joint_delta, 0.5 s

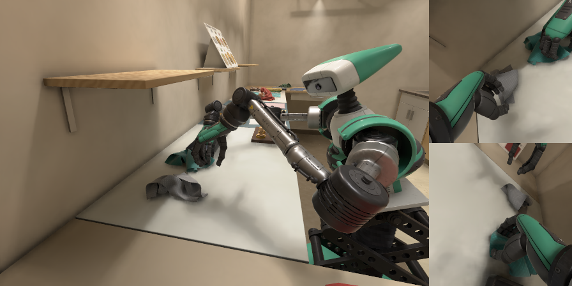R joints 104 16 -69 65 100 -76 -42, 632 42 21, 0 1 -100, 3 100 1, 42, tips 15 18 124, 21 75 125, 4 75 125, -12 76 122, -27 78 109. L joints 104 70 -57 117 73 -88 44, 561 267 114, 0 0 -100, -100 0 0, 32, tips 15 -23 124, 21 -70 125, 4 -70 125, -13 -70 121, -28 -73 109. Torso joints 80. Base. Camera 377 911 406, 25 -91 -33, -97 -26 0

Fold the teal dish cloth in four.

R491500498499495507495499t500500500i500499500m500500500r500500500l500500500 L500499500499499500499501t500500500i500500500m500500500r500500500l500501500 B500500500
